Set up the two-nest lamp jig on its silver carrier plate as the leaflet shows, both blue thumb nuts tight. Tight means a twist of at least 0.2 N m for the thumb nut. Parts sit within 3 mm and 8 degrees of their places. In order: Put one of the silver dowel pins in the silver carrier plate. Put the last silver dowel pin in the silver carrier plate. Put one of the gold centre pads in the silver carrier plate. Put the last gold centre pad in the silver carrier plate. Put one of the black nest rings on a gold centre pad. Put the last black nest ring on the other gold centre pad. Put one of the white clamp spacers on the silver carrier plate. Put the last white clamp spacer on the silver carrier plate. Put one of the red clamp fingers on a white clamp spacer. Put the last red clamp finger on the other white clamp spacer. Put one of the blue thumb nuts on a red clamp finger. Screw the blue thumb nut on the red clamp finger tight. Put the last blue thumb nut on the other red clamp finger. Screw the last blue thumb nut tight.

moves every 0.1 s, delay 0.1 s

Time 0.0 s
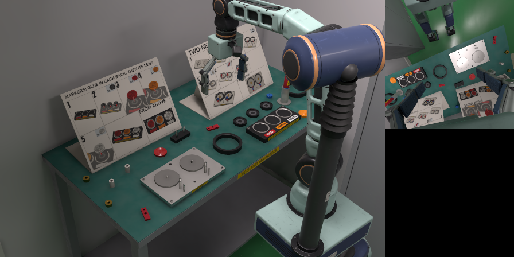C536 R528707590500600500419500442138e584636521

hold
B503498502
B511492506
B522484511
B532477516
B540473520
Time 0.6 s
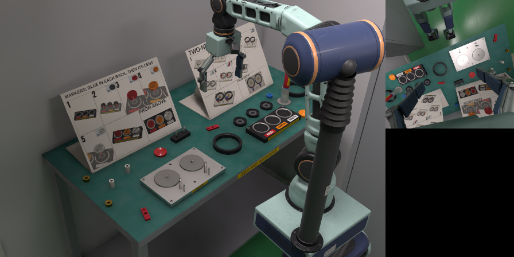C536 R525707598500600500420500439138e583636531

B543471522
B544470522
B542471521
B537474519
B530479516
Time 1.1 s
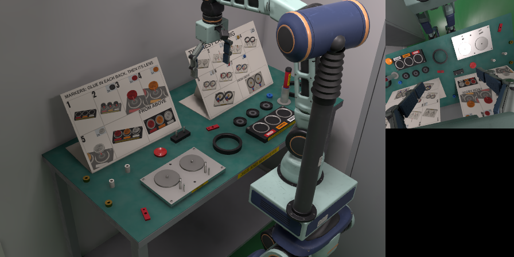C536 R516707620500600500426500433138e580636558

B520486511
B508494504
hold
hold
hold
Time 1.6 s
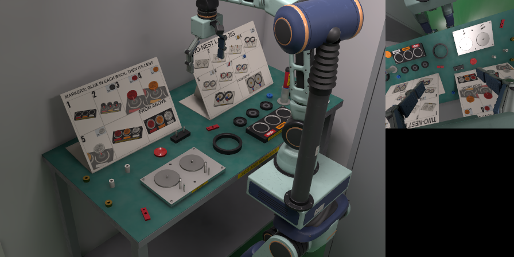C536 R514707624500600500427500432138e579636564

hold
hold
R498495500500500500494
R494493500500500500476
R488506501
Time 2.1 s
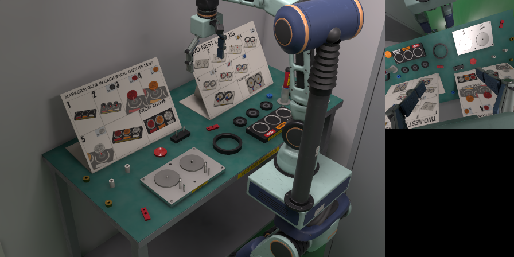C536 R513705625500600500427500432126e578636565

R482523502500500500465
R478539502
R477549501500500500465
R477554501
R477554501500499501472
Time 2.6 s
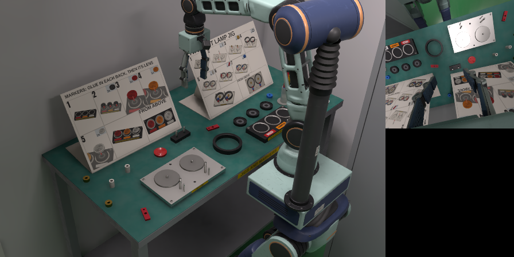C536 R502727626501600500427500432071e567639570

R478555501
R479556502501500501470
R481555502
R483555501500500501487
R486550501
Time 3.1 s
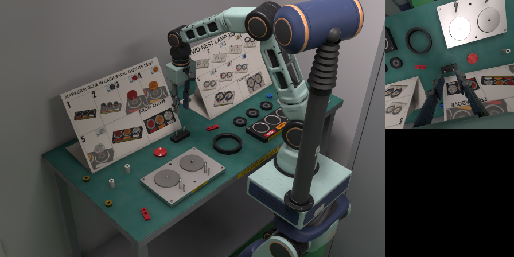C536 R491758627501600500427500431029e550646577

R490543501500500501496
R494532500
R497519500
R499509500
hold
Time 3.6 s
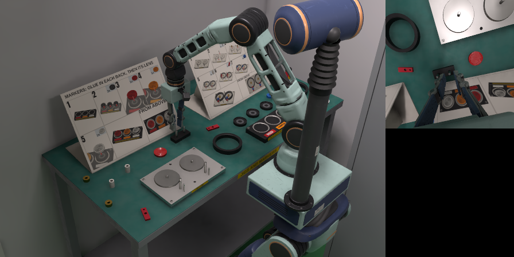C536 R488773627500600500427500431026e543652581

hold
hold
hold
R500507500
R501515500
R501517501
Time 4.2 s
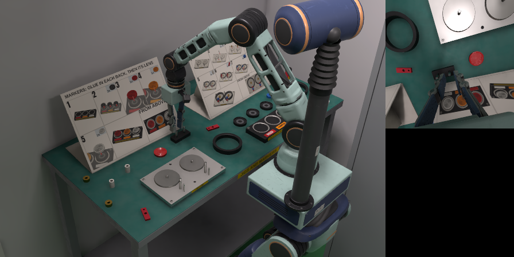C536 R488776627500600500427500431026e542653582

R500514501501500500500
R500509500
hold
hold
R500500500500500500474
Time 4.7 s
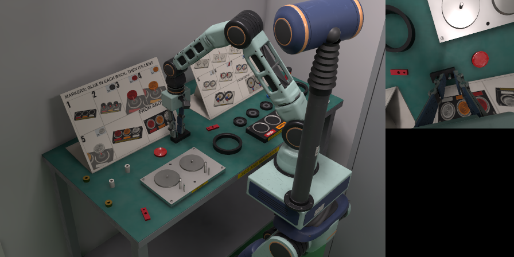C536 R488780627500600501427500431026e540654583

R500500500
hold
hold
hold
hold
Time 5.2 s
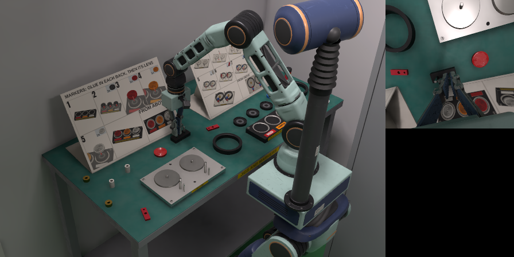C536 R488780627500600501427500431006e540654583

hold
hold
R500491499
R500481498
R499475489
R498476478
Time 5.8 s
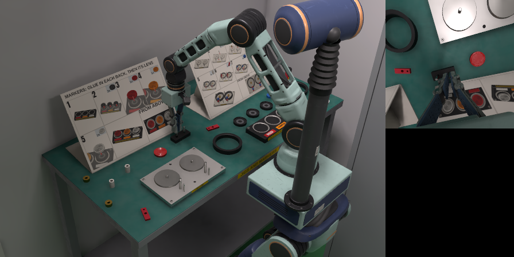C536 R488773625500600500427500431008e543651580

R496481462
R494486449
R493494441
R494500440
R495508447
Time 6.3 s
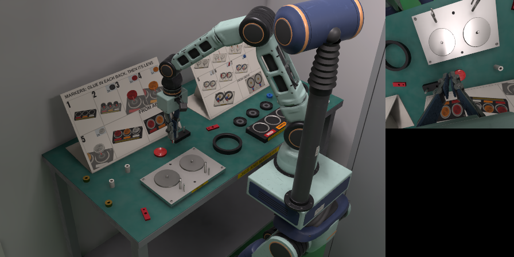C536 R484767598500600501427501431006e549645568

R495514456
R496517473
R498515489
R500509497
R500503499
